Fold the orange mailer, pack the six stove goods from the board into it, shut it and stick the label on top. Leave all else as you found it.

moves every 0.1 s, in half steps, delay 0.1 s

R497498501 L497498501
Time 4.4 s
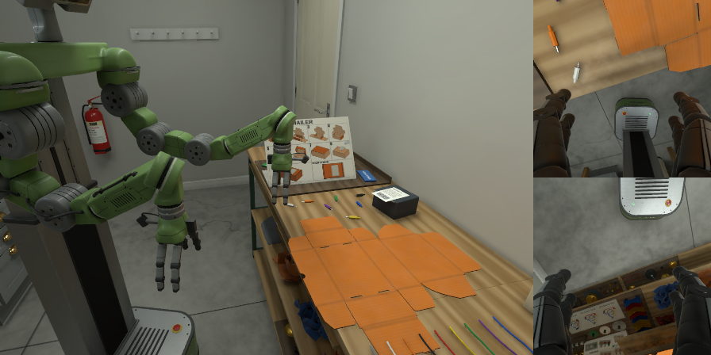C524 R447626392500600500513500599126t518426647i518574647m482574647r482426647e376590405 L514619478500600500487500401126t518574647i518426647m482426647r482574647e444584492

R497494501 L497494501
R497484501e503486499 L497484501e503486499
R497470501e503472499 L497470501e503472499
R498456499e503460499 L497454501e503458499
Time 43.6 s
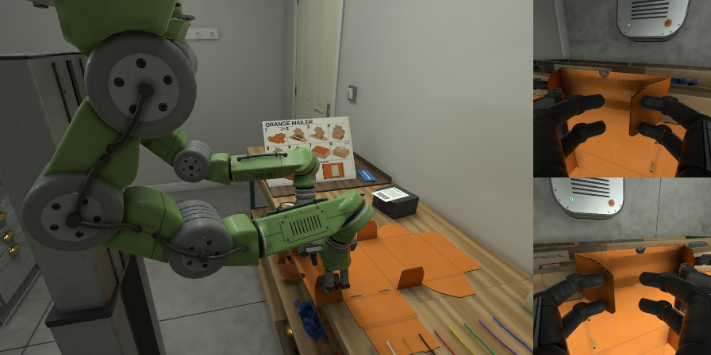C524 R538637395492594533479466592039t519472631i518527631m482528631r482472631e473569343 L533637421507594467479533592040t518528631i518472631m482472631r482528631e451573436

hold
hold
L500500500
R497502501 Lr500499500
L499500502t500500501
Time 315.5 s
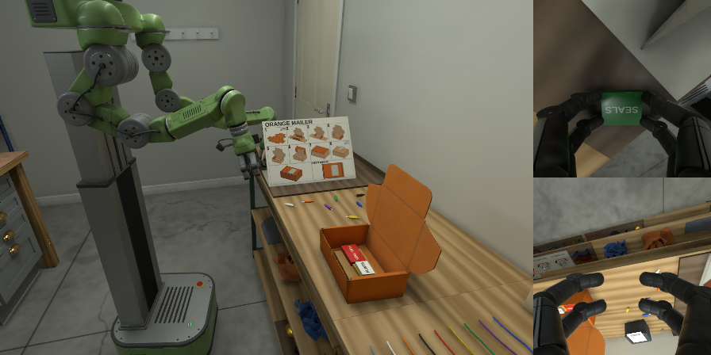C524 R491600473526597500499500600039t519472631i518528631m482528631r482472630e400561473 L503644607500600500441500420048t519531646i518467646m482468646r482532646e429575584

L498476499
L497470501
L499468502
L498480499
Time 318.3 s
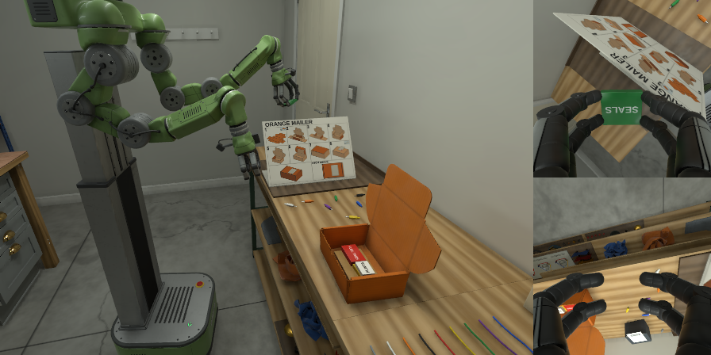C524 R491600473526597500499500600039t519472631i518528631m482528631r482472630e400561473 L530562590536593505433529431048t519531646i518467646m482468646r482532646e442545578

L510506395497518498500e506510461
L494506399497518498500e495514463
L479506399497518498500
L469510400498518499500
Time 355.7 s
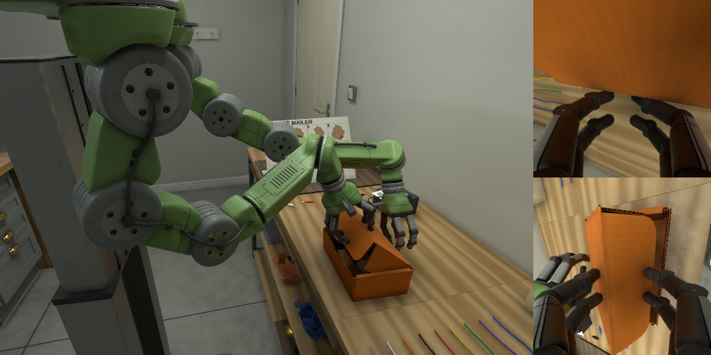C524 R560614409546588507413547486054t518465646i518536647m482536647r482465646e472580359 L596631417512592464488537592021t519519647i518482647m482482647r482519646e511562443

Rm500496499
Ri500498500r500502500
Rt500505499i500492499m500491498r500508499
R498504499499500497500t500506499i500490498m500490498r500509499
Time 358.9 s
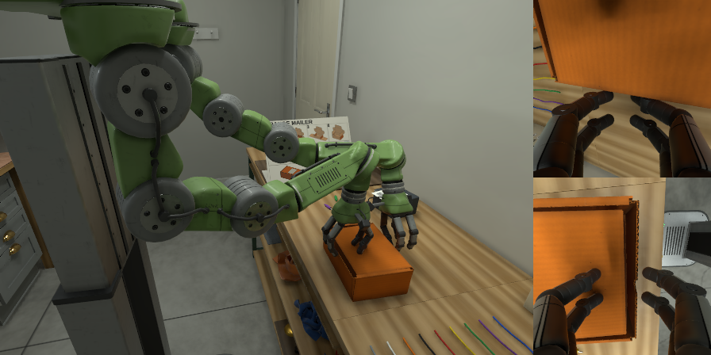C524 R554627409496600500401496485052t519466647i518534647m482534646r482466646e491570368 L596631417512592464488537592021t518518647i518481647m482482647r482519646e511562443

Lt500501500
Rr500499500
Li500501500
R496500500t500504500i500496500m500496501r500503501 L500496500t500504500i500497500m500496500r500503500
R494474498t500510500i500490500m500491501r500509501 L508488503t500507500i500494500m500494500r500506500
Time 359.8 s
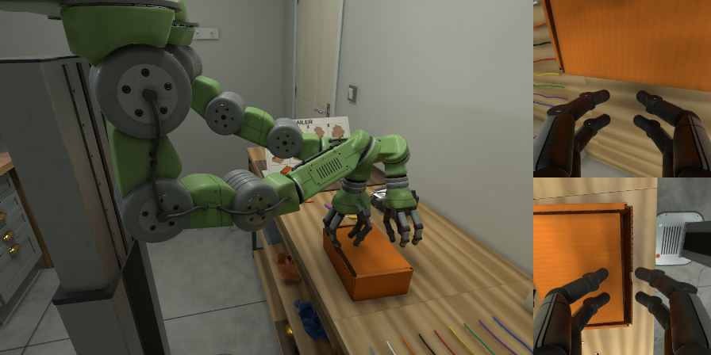C524 R553616409496600500401496485026t519479647i518521647m482522647r482478647e491564369 L599624418513592464488537592034t518526647i518476647m482476647r482524646e512559443

R497486501t500503499i500496499m500496499r500503499 L492446538491470487500
Rt500513495i500483493m500483493r500517493 L490478560486454481500
Rt500501501i500501501m500501501r500500501 L486504574485442476500
L484516577482436472500
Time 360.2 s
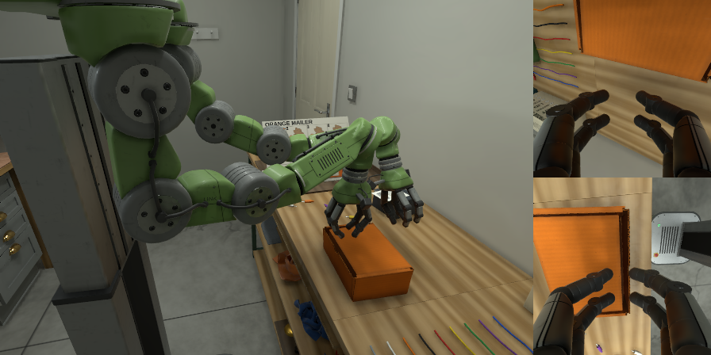C524 R553613410495600500401495485005t519488643i518509643m482510643r482490643e492563369 L599615427532588463470546584034t518525647i518475647m482476647r482525646e499572448

L482516576482436472500
R497498498m500505501 L483518575482436472500
Rt500499500i500502500 L485518576483436470500
L483518575483436470500
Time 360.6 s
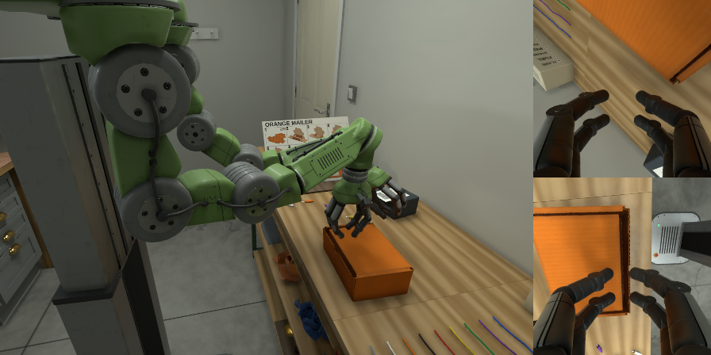C524 R553613410495600499401495485020t519482647i518518647m482518647r482482647e492563369 L597618444562574475448563557034t518525647i518475647m482476647r482525646e479584450

L483516575483434470500
L483516575483434470500
L484516573483434470500
L484514573483434470500
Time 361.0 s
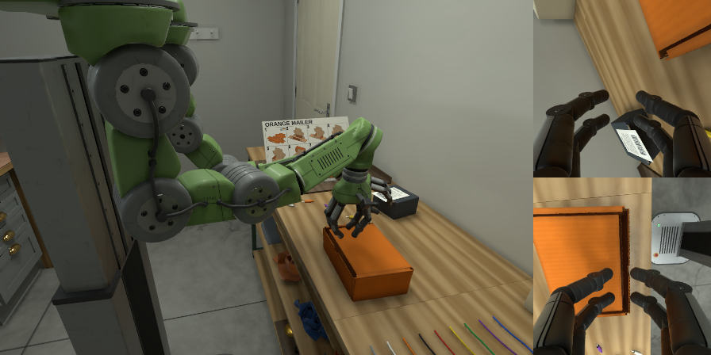C524 R553613410495600500401495485021t519481647i518519647m482519646r482482647e492563369 L594621460581559500443579522034t518525647i518475647m482476647r482525646e466590449

L485514571483434470500
L489514569485434471500
L494514558487444472500
L497506534493466481500
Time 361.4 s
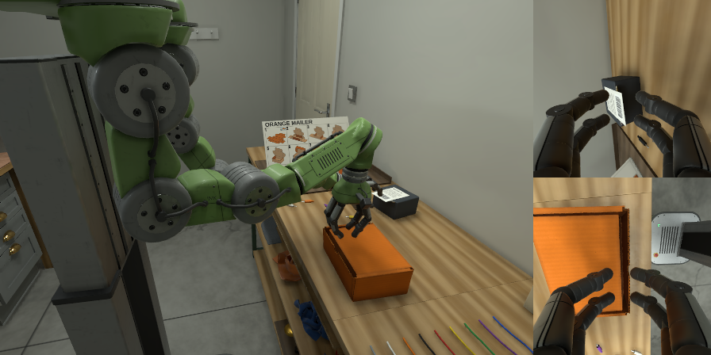C524 R553613410495600499401495485021t519481647i518519647m482519646r482482647e492563369 L592624476584545532457589488034t518525647i518475647m482476647r482525646e463592448

hold
hold
hold
hold
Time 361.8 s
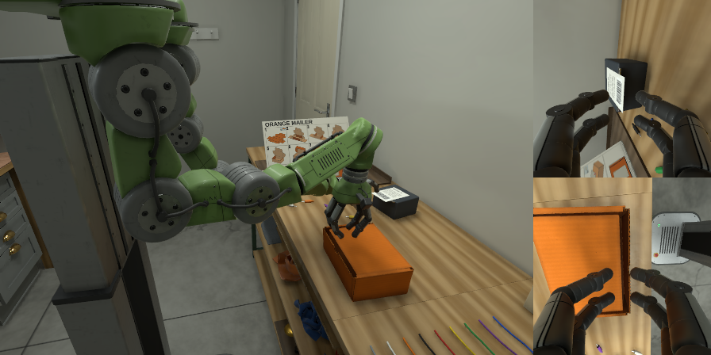C524 R553613410495600499401495485021t519481647i518519647m482519646r482482647e492563369 L592624479583541539463591482034t518525647i518475647m482476647r482525646e463593447

hold
hold
R497498498
R497498498
hold
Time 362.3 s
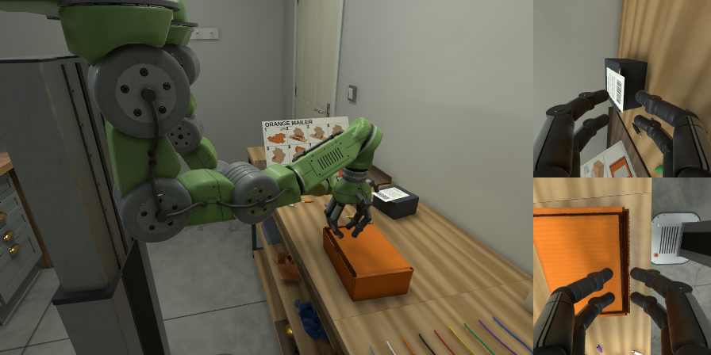C524 R553613410495600499401495485021t519481647i518519647m482519646r482482647e492563369 L592624479583541539463591483034t518525647i518475647m482476647r482525646e463593447

hold
L513510513504502493500
L530522527507504485500
L539528532507504481500
L537526531506506483500
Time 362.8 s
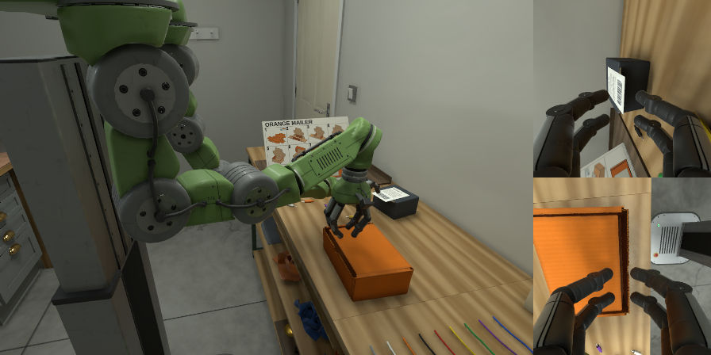C524 R553613409495600500401495485021t519481647i518519647m482519646r482482647e492563369 L596627482586534539469594486034t518525647i518475647m482476647r482525646e468592449

L531520522505504489500
L523510512504502493500
L519504507503500495500
L516504508502500497500
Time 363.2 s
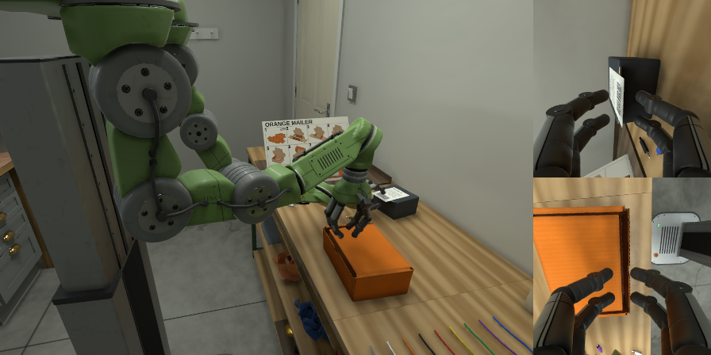C524 R553613410495600499401495485021t519481647i518519647m482519646r482482647e491563369 L603631487589526538476597490034t518525647i518475647m482476647r482525646e475591451

L511500505
hold
hold
L498498499
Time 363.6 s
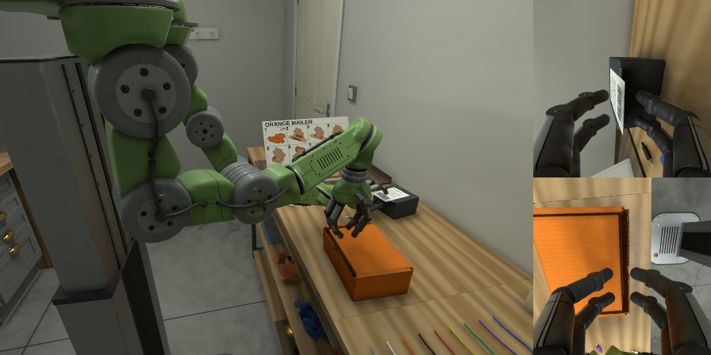C524 R553613410495600499401495485021t519481647i518519647m482519646r482482647e492563369 L605631488589525538477597490034t518525647i518475647m482476647r482525646e477590451

hold
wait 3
L497496498
hold
hold
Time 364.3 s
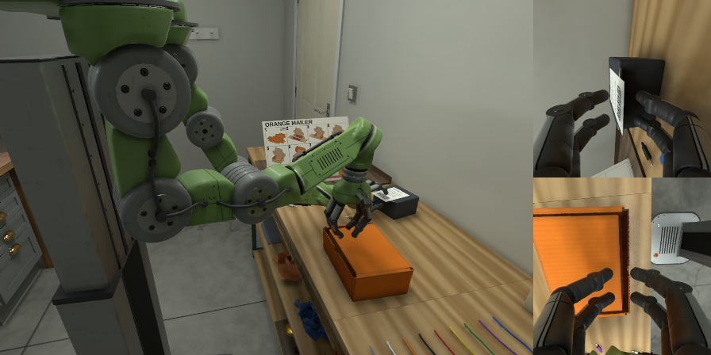C524 R553613410495600499401495485021t519481647i518519647m482519646r482482647e492563369 L605631488589525538477597490034t518525647i518475647m482476647r482525646e477590451

hold
Lt500494500i500505500m500505500r500495500
hold
Lt500494500i500505500m500505500
Lt500494500i500506500m500505500r500495500
Lt500495500i500505500m500505500r500495500
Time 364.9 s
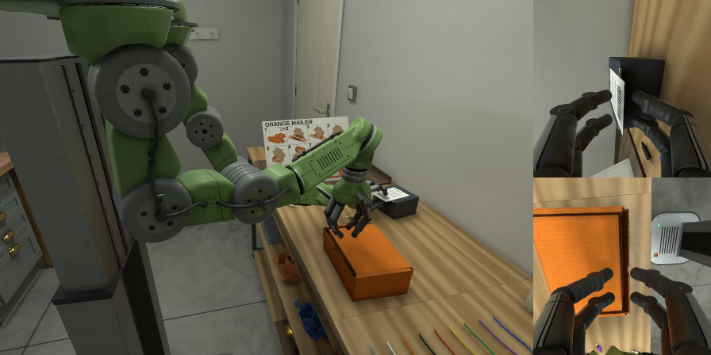C524 R553613410495600499401495485021t519481647i518519647m482519646r482482647e492563369 L605631488589525538477597490022t518518647i518480647m482480647r482520646e477590451

Lt500494500i500506500m500505500r500495500
Lt500494500i500506500m500505500r500495500
Lt500495500i500506500m500505500r500495500
Lt500494500i500506500m500505500r500495500
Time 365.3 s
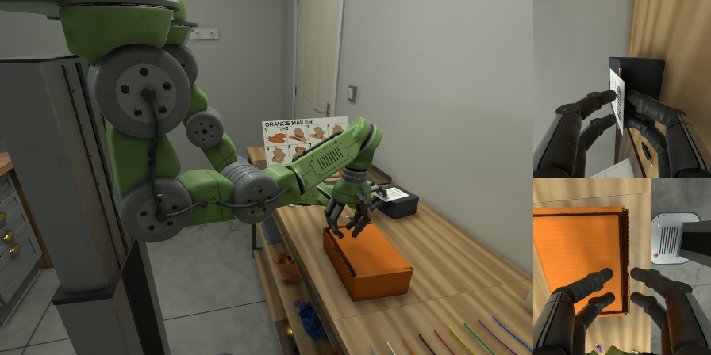C524 R553613410495600499401495485021t519481647i518519647m482519646r482482647e492563369 L605631488589525538477597490008t518511647i518487647m482486647r482515647e477590451

Lt500495500i500506500m500505500r500495500
Lt500495500i500506500m500505500r500495500
Li500505500m500506500r500495500
Lt500499500i500501499r500495500
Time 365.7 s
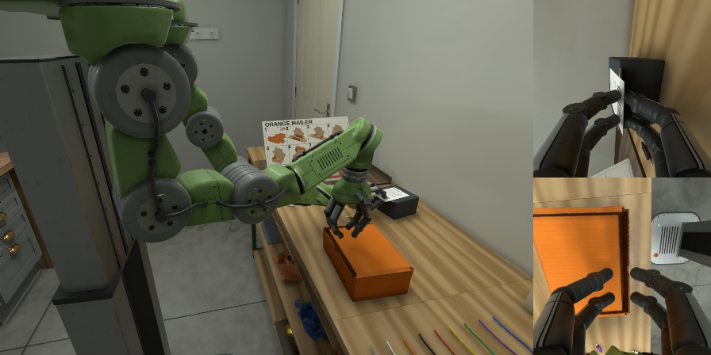C524 R553613410495600499401495485021t519481647i518519647m482519646r482482647e492563369 L605631488589525538477597490000t518506647i518492648m482491647r482509647e477590451

Lt500495498i500507497m500506498r500495498
Lt500488494i500517491m500515492r500486493
Lt500481490i500526486m500523486r500479487
L498498499t500480489i500527484m500525484r500477486
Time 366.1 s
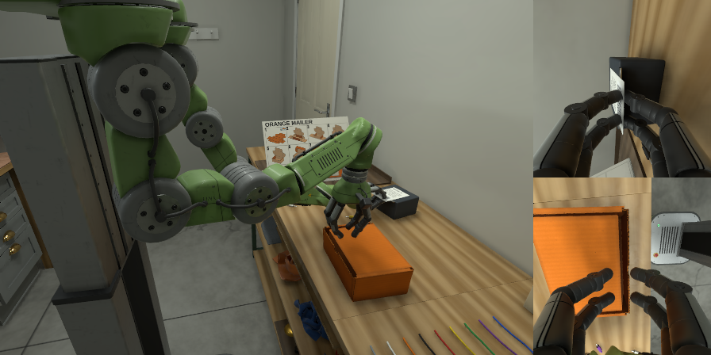C524 R553613410495600499401495485021t519481647i518519647m482519646r482482647e492563369 L605631488589525538477597490000t518505647i518493647m482493647r482506646e477590451

L497494498t500481489m500525485r500478487
L493486496m500524486r500479488
L489480495500500500500i500526485
L487474494499502497500
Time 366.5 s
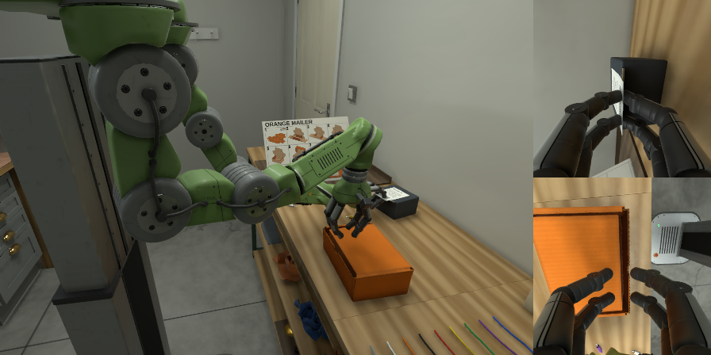C524 R553613410495600499401495485021t519481647i518519647m482519646r482482647e492563369 L605630488589525538477597490000t518504646i518494646m482494646r482505645e476591451

L484464492
L479454489500500496500
L474448485502500497500
L471446486503500495500
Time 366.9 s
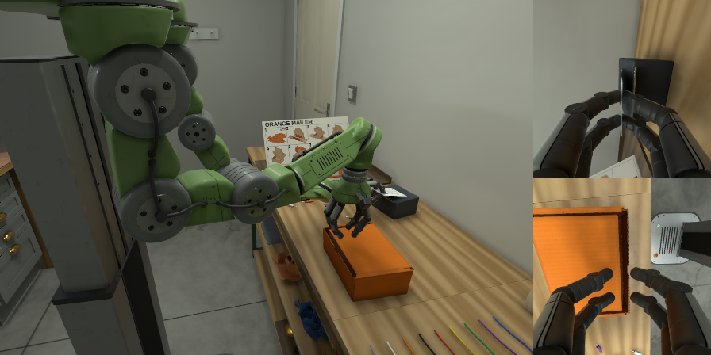C524 R553613410495600499401495485021t519481647i518519647m482519646r482482647e492563369 L601622486590523537479597490000t518504646i518494646m482494646r482505645e469592450

L470436488
L472416489
L479422491
L489458495
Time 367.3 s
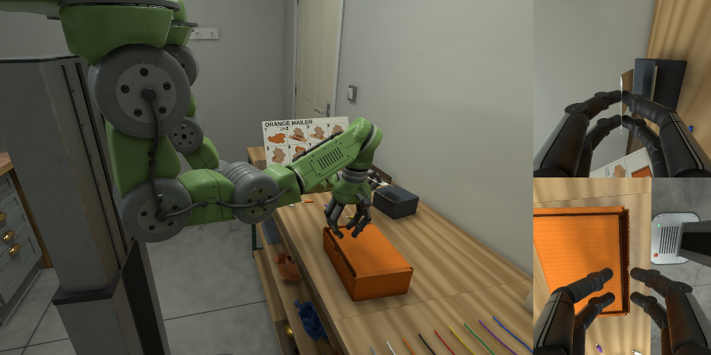C524 R553613410495600499401495485021t519481647i518519647m482519646r482482647e492563369 L596608483590521537481598491000t518504646i518494646m482494646r482505645e462592448

hold
hold
L500498500
hold
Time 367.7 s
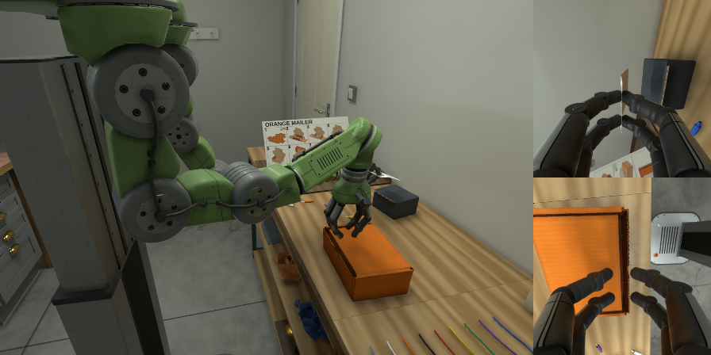C524 R553613410495600500401495485021t519481647i518519647m482519646r482482647e492563369 L595605483590521537481598491000t518504646i518494646m482494646r482505645e462592448

B500496497
B501484490
B502469480
B502457473
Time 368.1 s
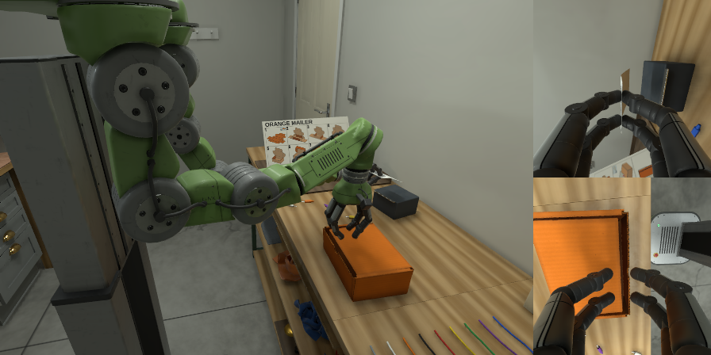C524 R553613405495600499401495486021t519481647i518519647m482519646r482482647e492563361 L597606478591521536481598491000t518504646i518494646m482494646r482505645e465592441

B502455471
B502460475
B502474483
hold
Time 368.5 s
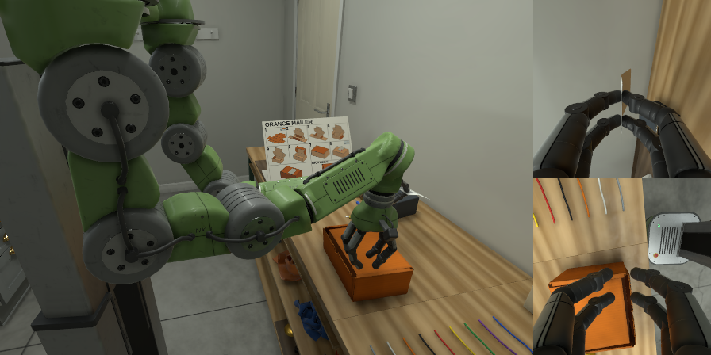C524 R558613374495600501400495494021t519481647i518519647m482519646r482482647e493563341 L607605443593521529480598494000t518504646i518494646m482494646r482505645e471592423

hold
L495504526
Lm500524486r500480489
hold
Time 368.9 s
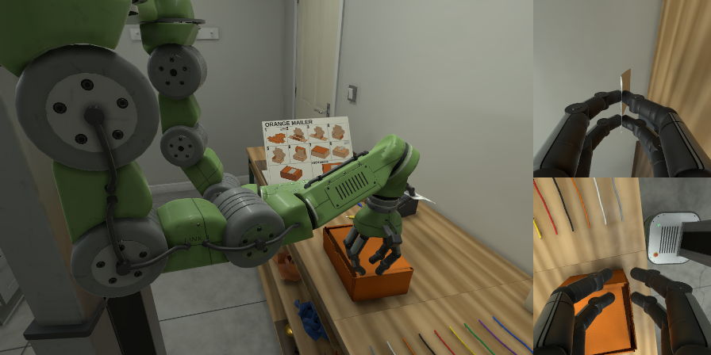C524 R557613378495600499400495494021t519481647i518519647m482519646r482482647e493563342 L607606447593521528480598493000t518504646i518494646m482494646r482505645e471592423

hold
hold
hold
hold
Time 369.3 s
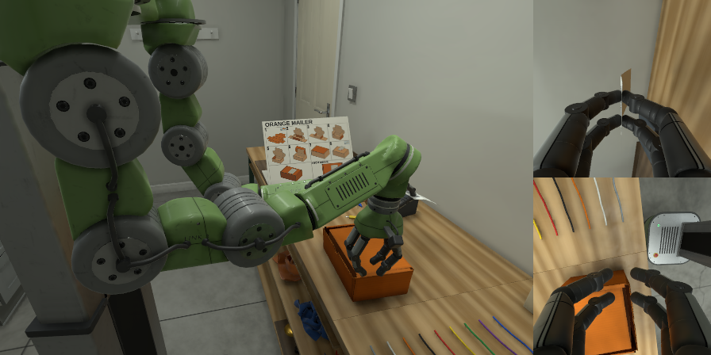C524 R558613374495600500400495495021t519481647i518519647m482519646r482482647e493563341 L607605443594521528480598494000t518504646i518494646m482494646r482505645e471592423

hold
R535488501500496493500 L461500480500504500500
R574478493501492487500 L428502449499506502500
R594470487502490482500 L412502434499508502500
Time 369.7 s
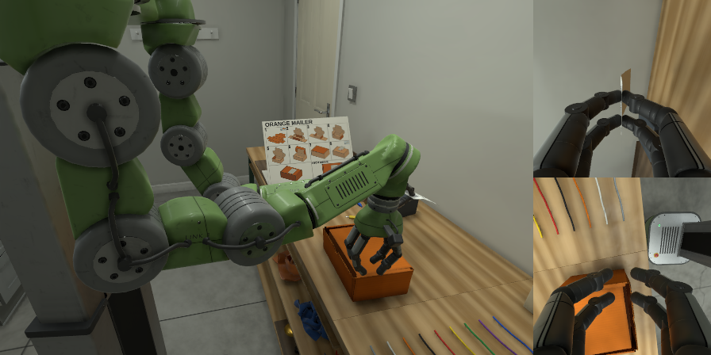C524 R563612376498600500400498493021t519481647i518519647m482519646r482482647e497562342 L602605442594522527479598494000t518504646i518494646m482494646r482505645e464593422

R594468487503490481500 L412498437500508500500
R596468488503490481500 L410498440500508500500
R592472490500492481500 L411500443499508502500
R561482494500496486500 L414502442499508502500
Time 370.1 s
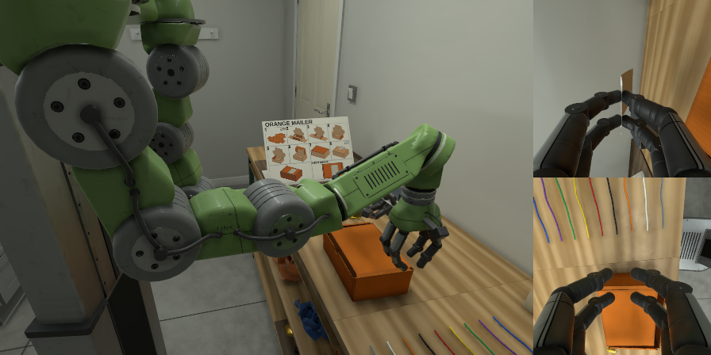C524 R583606373509600502401509486021t519481647i518519647m482519646r482482647e508559344 L584605429595523522478597494000t518504646i518494646m482494646r482505645e446594423

R523492498 L415504440500508500500
L416502439500508500500
L420498444500508500500
L447496464
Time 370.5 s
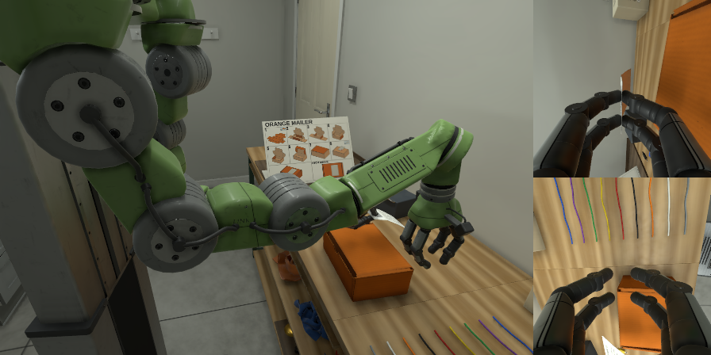C524 R589605372514599501402514485021t519481647i518519647m482519646r482482647e510558344 L567606417596524516476597495000t518504646i518494646m482494646r482505645e431591429

L479498484500502500500
hold
hold
Lm500524485r500481490
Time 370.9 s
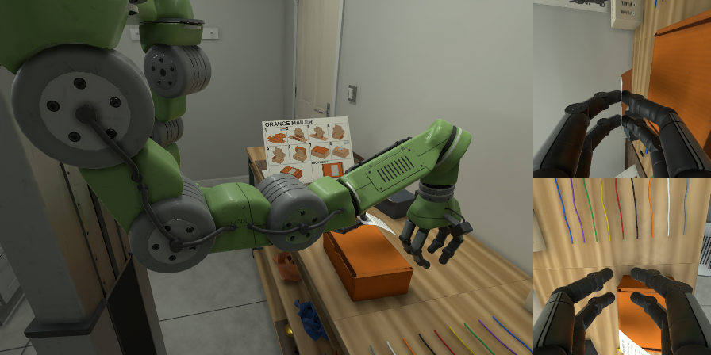C524 R589605372514599501402514485021t519481647i518519647m482519646r482482647e510558344 L563606414596524515476597495000t518504646i518494646m482494646r482505645e430591431

hold
L495500497
L495500497
R497498498
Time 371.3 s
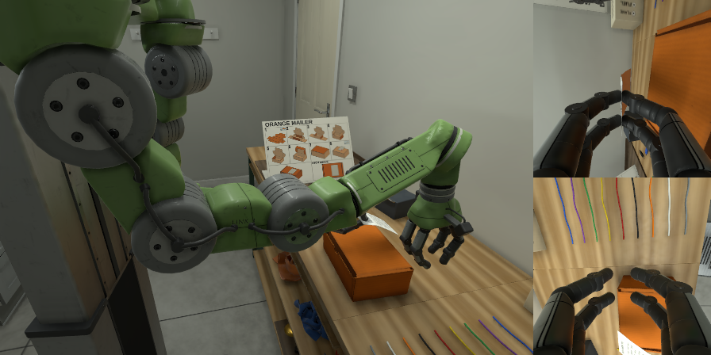C524 R588605372514599502402514485021t519481647i518519647m482519646r482482647e510559344 L562606414596524515476597495000t518504646i518494646m482494646r482505645e430591431

hold
hold
hold
R498504537 L493528496501500498500
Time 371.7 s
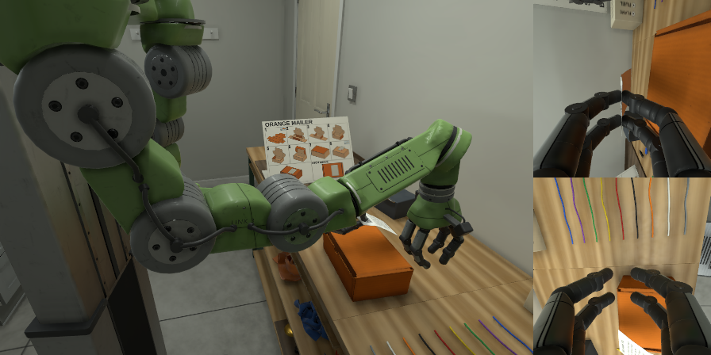C524 R588605372514599502402514485021t519481647i518519647m482519646r482482647e509559344 L562606414596524515476597495000t518504646i518494646m482494646r482505645e430591431

R495510575 L489556495502500494500
R495516597 L489562498
R495518601 L494550501500502500500
R494518598 L494536501498500511500
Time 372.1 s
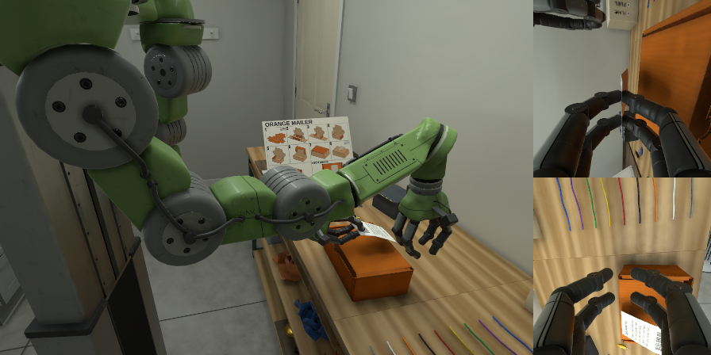C524 R588607387514599501402514485021t519481647i518519647m482519646r482482647e512555353 L561616414596522515478598496000t518504646i518494646m482495646r482505645e430592432

R490520593 L496522500496500521500
R489522588 L495512497496500533500
R489524581 L496506495494500539500
R490530567 L496502495492500542500
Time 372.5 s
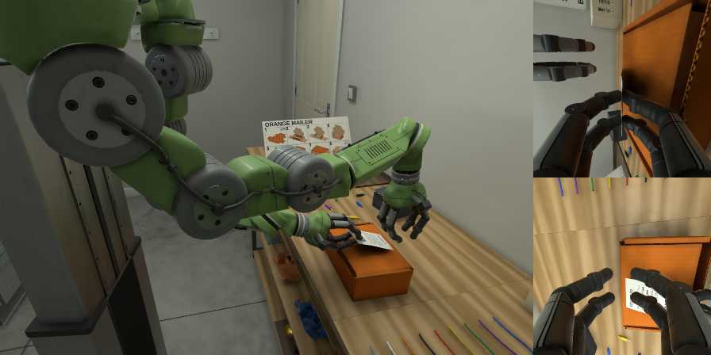C524 R587612407513599501402513485021t519481647i518519647m482519646r482482647e515550364 L561621414591538515462592494000t518504646i518494646m482495646r482505645e431591430

R490538553 L498498496492500542500
R489544528 L498498496494502527500
R488546507503498499500 L499498494
R491538496
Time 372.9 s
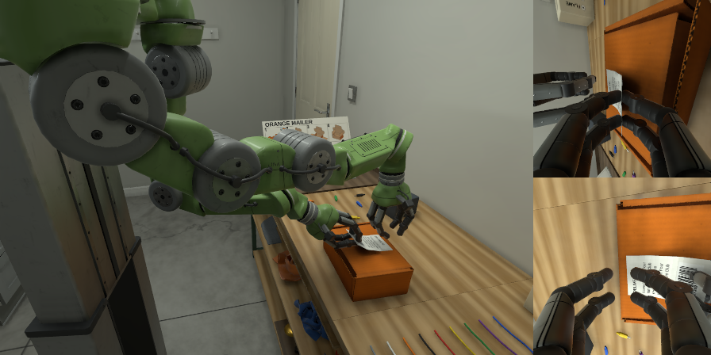C524 R585621416513599501402513484021t519481647i518519647m482519646r482482647e516548369 L560622414580559512442581490000t518504646i518494646m482495645r482505646e436591428

R496526495
R497520498
R497518498
R496512500
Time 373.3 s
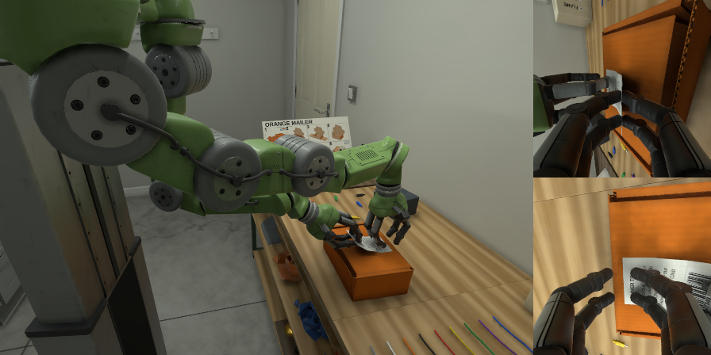C524 R585626416514599502402514484021t519481647i518518646m482519646r482482647e516549369 L560622413580559512442581490000t518504646i518494646m482495645r482505645e436591427

hold
Rm500501501
Ri500502502
hold
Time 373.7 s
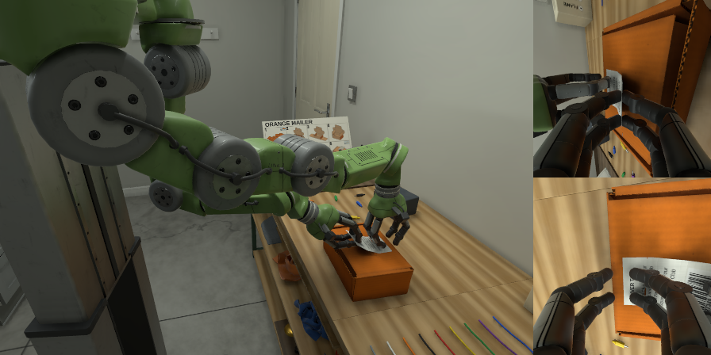C524 R585626416514599502402514484020t519481647i518517646m482518646r482482647e516549369 L560622413580559512442581490000t518504646i518494646m482495645r482505645e436591427

Ri500503502m500502502
Lt500481489m500523487
Ri500503502 L500500500
hold
Ri500504502m500503502
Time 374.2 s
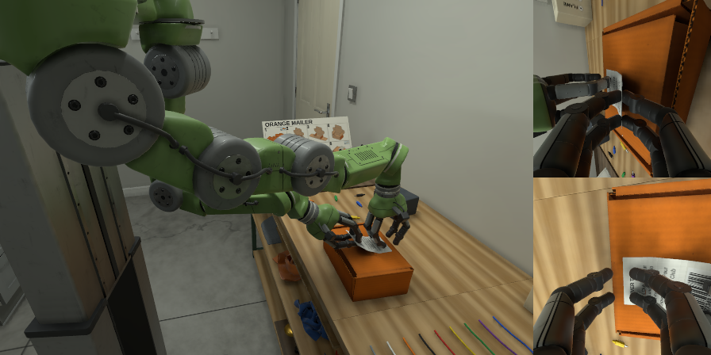C524 R585626416514599502402514484020t519481647i518517646m482517646r482482647e516549369 L560622413580559512442581490000t518504646i518494646m482495646r482505645e436591427

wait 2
Ri500505502 Lt500490495i500514493m500512494r500490496
Rm500504502 Lt500501500i500501500m500501500r500499500
Li500499500m500499500r500501500
Ri500505502 Lt500501500i500498500m500499500r500502500
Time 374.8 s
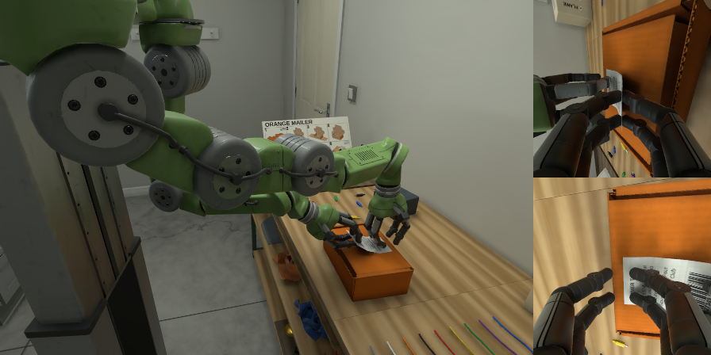C524 R585626416514599502402514484020t519481647i518517646m482518647r482482647e516549369 L560622413580559512442581490000t518505647i518493647m482494646r482506646e436591427

Lt500501500i500498500m500498500r500502500
Ri500506502 Lt500502500i500497500m500497500r500503500
Rm500504501 Lt500511499i500492500m500491500r500510500
Lt500516499i500490500m500489500r500516500
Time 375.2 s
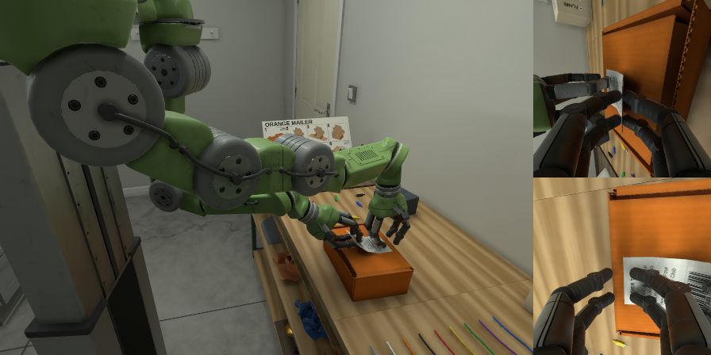C524 R585626416514599502402514484020t519481647i518518647m482518647r482482647e516549369 L560622413580559512442581490001t518508647i518490647m482491646r482508646e436591427

Lt500515499r500517501
Rm500504501 L498498499t500510499r500513501
R495512497 Lr500508501
Lt500495498i500509497m500507498r500493498
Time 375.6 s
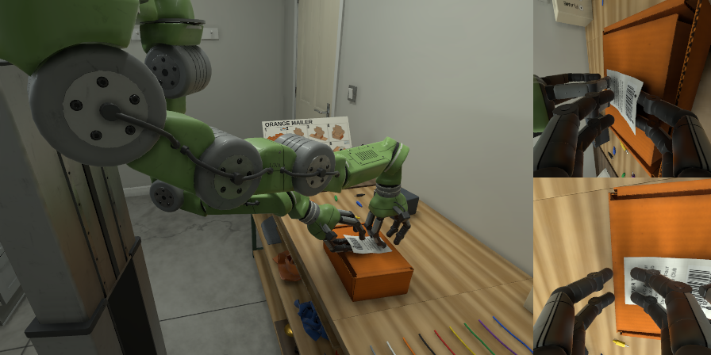C524 R585626417514599502402514484021t519481647i518519647m482519647r482482647e516549369 L561622413580559512442581490027t518524646i518481647m482481646r482525646e437591427

Ri500505502 Lt500481495i500525490m500523491r500474491
Lt500470488i500539477m500538479r500458479
Lt500470485i500538473m500538474r500459474
Lt500484492i500521486m500521487r500475486
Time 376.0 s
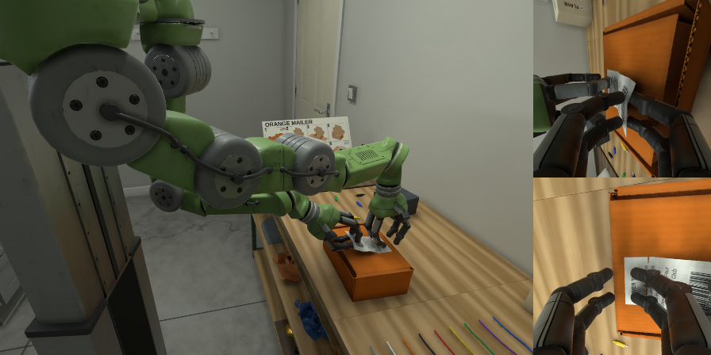C524 R585626417514599502402514484022t519481647i518519647m482519646r482482647e517549369 L561622413580559512442581490000t518510642i518498640m482497640r482509642e436591427

Lt500492496i500513492m500513493r500484492
Lt500499500i500505498m500504498r500494498
Rm500502502 Lt500504502i500499501m500498501r500501501
Lt500506502i500496502m500495502r500504501
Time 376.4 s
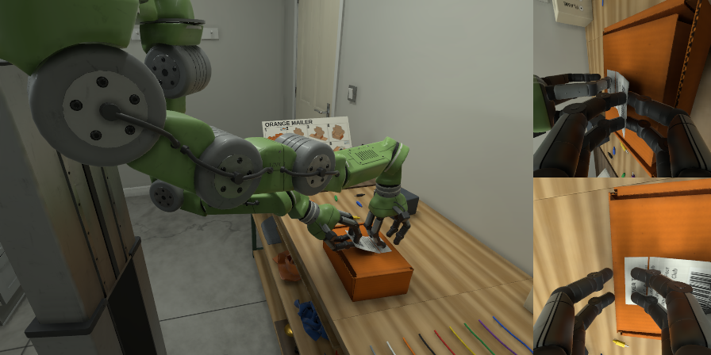C524 R585626417514599502402514484022t519481647i518519647m482519646r482482647e517549369 L560622413580559512442581490000t518510643i518498641m482497641r482509643e436591427

Lt500507502i500494503m500493503r500506502
Lt500502500i500497501m500498501r500502500
Lt500496499i500503499m500503499r500497499
Lt500496499i500503498m500504498r500497499
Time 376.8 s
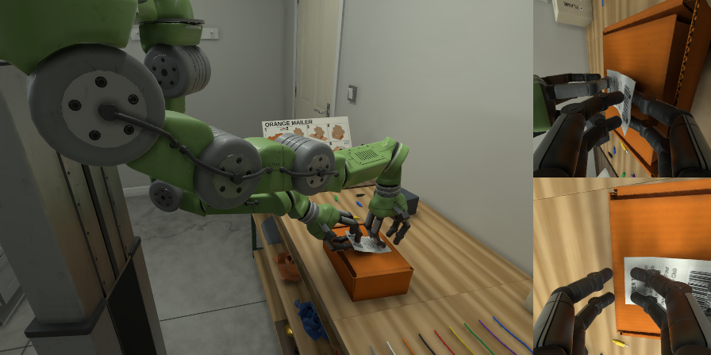C524 R585626417514599502402514484021t519481647i518519647m482519647r482482647e517549369 L560622413580559512442581490006t518516645i518494643m482492643r482513644e436591427

Rm500502501 Lt500498499i500501499m500501499r500499499
Lt500501500i500498500r500501500
Lt500503500i500497500m500497500r500503500
Lt500504500i500496500m500496500r500504500
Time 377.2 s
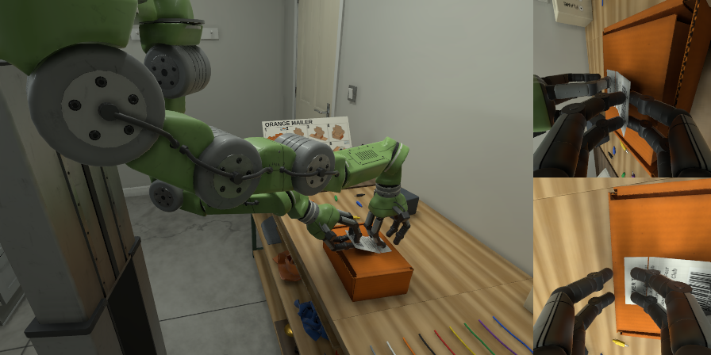C524 R585626417514599502402514484021t519481647i518519647m482519647r482482647e517549369 L560622413580559512442581490002t518513644i518496642m482495641r482512644e436591427

Lm500497500r500504500
Lt500503499i500498500
Lt500501499r500502499
Ri500504502
